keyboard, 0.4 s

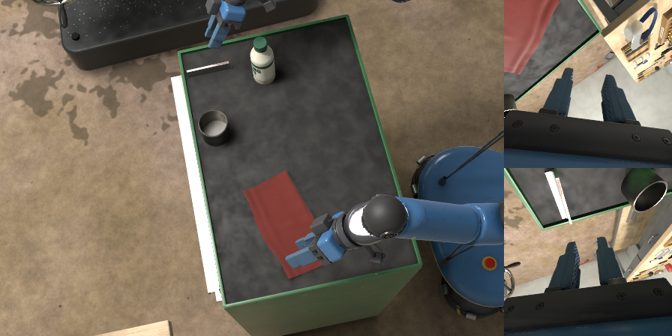R -197 1266 780, -45 84 -32, 27 -21 -94, 26. L -10 1243 262, -69 71 -14, -40 -53 -75, 40. Camera 2392, -8 94 34, 100 8 0

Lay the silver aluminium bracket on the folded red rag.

R> a2 r2 w8 k1 e2 l1
